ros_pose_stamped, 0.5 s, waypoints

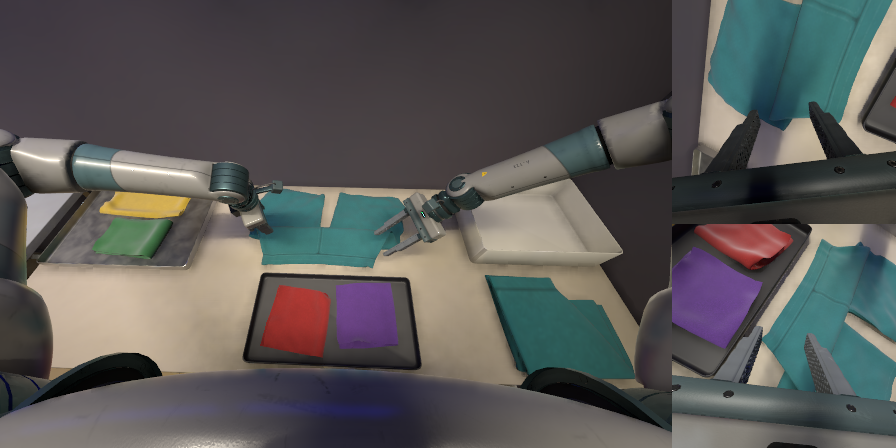R 494 -130 123, -12 64 -76, 93 34 14, 60. L 550 236 147, 32 3 -95, -85 -42 -30, 70. Base. Camera 128 2 749, 56 2 -83, 3 -100 0
right_pose: {position: {x: 0.4942, y: -0.1298, z: 0.1230}, orientation: {x: -0.517, y: -0.782, z: -0.251, w: 0.243}}
right_gripper: {position: 0.0597}
left_pose: {position: {x: 0.5502, y: 0.2360, z: 0.1473}, orientation: {x: -0.833, y: 0.528, z: -0.132, w: 0.099}}
left_gripper: {position: 0.0696}
base: {forward: 0.0000, left: 0.0000, turn_left: 0.000}

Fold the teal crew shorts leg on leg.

right_pose: {position: {x: 0.4934, y: -0.1148, z: 0.1428}, orientation: {x: -0.411, y: -0.864, z: -0.174, w: 0.234}}
left_pose: {position: {x: 0.6086, y: 0.2033, z: 0.1608}, orientation: {x: -0.915, y: 0.394, z: -0.081, w: 0.041}}
left_gripper: {position: 0.0786}
base: {forward: 0.0000, left: 0.0001, turn_left: 0.000}
